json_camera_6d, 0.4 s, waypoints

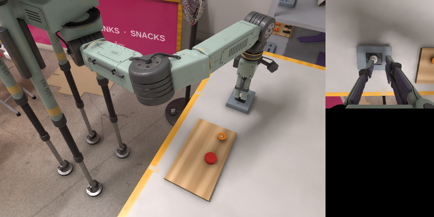R 285 -64 851, 6 69 72, -48 65 -58, 30. Base. Camera 664, -1 -67 -74
{"arm": {"position": [0.285, -0.064, 0.851], "rotation": [0.874, 0.314, -0.370, -0.482, 0.653, -0.584], "gripper": 0.030}, "base": [0.000, 0.000, 0.000]}

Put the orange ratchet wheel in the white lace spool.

{"arm": {"position": [0.193, 0.023, 0.773], "rotation": [0.857, -0.132, -0.499, -0.307, 0.647, -0.698], "gripper": 0.050}, "base": [0.000, 0.000, 0.000]}
